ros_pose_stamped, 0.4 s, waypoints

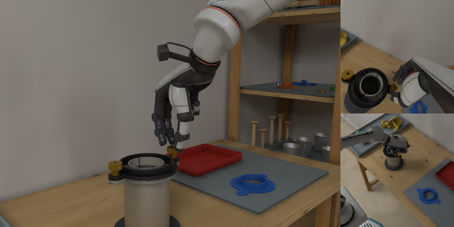R 600 71 200, 4 0 -100, 97 -22 4, 34, tips 21 38 176, 34 94 178, 9 94 178, -14 57 94, -30 55 84. Base. Camera 27 574 404, 74 -64 -18, -65 -76 0
pose: {position: {x: 0.6002, y: 0.0707, z: 0.2000}, orientation: {x: 0.782, y: 0.623, z: 0.016, w: 0.011}}
gripper: {position: 0.0341}
thumb: {thumb_x: 0.0212, thumb_y: 0.0385, thumb_z: 0.1765}
index: {index_x: 0.0338, index_y: 0.0940, index_z: 0.1784}
middle: {middle_x: 0.0088, middle_y: 0.0937, middle_z: 0.1778}
ring: {ring_x: -0.0141, ring_y: 0.0567, ring_z: 0.0940}
little: {little_x: -0.0303, little_y: 0.0554, little_z: 0.0844}
base: {forward: 0.0000, left: 0.0000, turn_left: 0.000}

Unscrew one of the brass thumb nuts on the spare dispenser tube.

pose: {position: {x: 0.6015, y: 0.0700, z: 0.2003}, orientation: {x: 0.933, y: 0.360, z: 0.006, w: 0.019}}
thumb: {thumb_x: 0.0211, thumb_y: 0.0386, thumb_z: 0.1765}
index: {index_x: 0.0338, index_y: 0.0940, index_z: 0.1783}
middle: {middle_x: 0.0083, middle_y: 0.0936, middle_z: 0.1782}
ring: {ring_x: -0.0142, ring_y: 0.0572, ring_z: 0.0935}
little: {little_x: -0.0303, little_y: 0.0559, little_z: 0.0840}
base: {forward: -0.0001, left: -0.0009, turn_left: 0.000}
